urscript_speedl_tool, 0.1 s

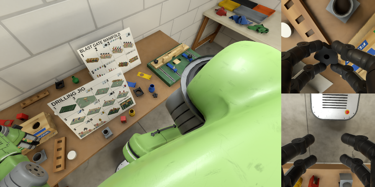R -7 658 42, 0 100 0, -76 0 -66, 37, tips 18 -27 146, 18 27 146, -18 26 147, -18 -26 146. L -553 676 105, 16 99 -5, -93 17 32, 11, tips 19 12 145, 18 -15 146, -18 -10 145, -18 12 145. Base. Camera 816, 0 86 51, 100 0 0

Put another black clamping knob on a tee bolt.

speedl(in_tool([0.000, 0.000, 0.000, 0.00, 0.00, 0.00]), a=5) # right
rq_move(180) # right
set_thumb([0.000, 0.000, 0.000]) # right
set_index([0.000, 0.000, 0.000]) # right
set_middle([0.000, 0.000, 0.000]) # right
set_ring([0.000, 0.000, 0.000]) # right
speedl(in_tool([0.000, 0.000, 0.000, 0.00, 0.00, 0.00]), a=5) # left
rq_move(255) # left
set_thumb([0.000, 0.000, 0.000]) # left
set_index([0.000, 0.000, 0.000]) # left
set_middle([0.000, 0.000, 0.000]) # left
set_ring([0.000, 0.000, 0.000]) # left
set_base([-0.169, 0.000, 0.00])
